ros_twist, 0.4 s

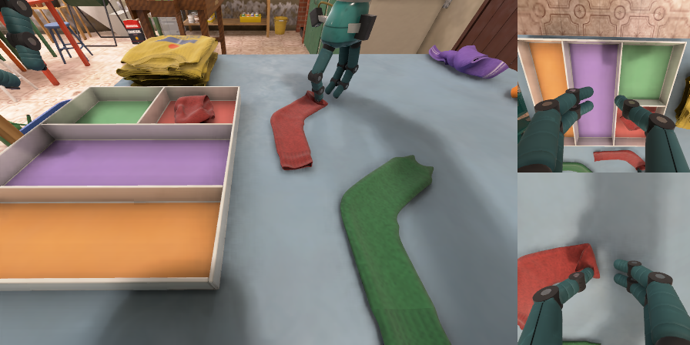R 585 -150 26, -1 0 -100, 58 -82 -1, 28, tips 0 -23 145, 12 22 147, -12 22 147. L 410 272 138, 1 0 -100, 100 -3 1, 30, tips 0 24 146, 12 -23 147, -12 -22 147. Base. Head 0 49. Camera 186 0 212, 66 0 -75, 0 -100 0

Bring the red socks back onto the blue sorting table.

right_twist: {linear: {x: 0.007, y: -0.009, z: 0.075}, angular: {x: 0.00, y: 0.00, z: 0.00}}
right_gripper: {position: 0.028}
right_thumb: {thumb_x: 0.000, thumb_y: 0.000, thumb_z: 0.000}
right_index: {index_x: 0.000, index_y: 0.000, index_z: 0.000}
right_middle: {middle_x: 0.000, middle_y: 0.000, middle_z: 0.000}
left_twist: {linear: {x: 0.000, y: 0.000, z: 0.000}, angular: {x: 0.00, y: 0.00, z: 0.00}}
left_gripper: {position: 0.030}
left_thumb: {thumb_x: 0.000, thumb_y: 0.000, thumb_z: 0.000}
left_index: {index_x: 0.000, index_y: 0.000, index_z: 0.000}
left_middle: {middle_x: 0.000, middle_y: 0.000, middle_z: 0.000}
cmd_vel: {linear: {x: 0.000, y: 0.000}, angular: {z: 0.000}}
head: {pan: 0.00, tilt: 0.00}
